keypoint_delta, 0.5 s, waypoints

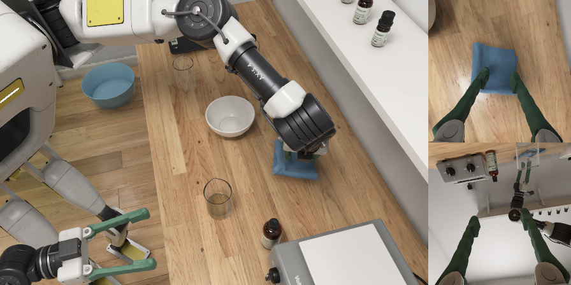R -178 637 242, 97 2 24, -24 0 97, 90. L 189 771 518, 10 93 35, 98 -3 -20, 45. Camera 828, -5 80 60, 100 6 0

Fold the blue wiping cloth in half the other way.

R500499500501502501500502500 L498521479495500501504499500
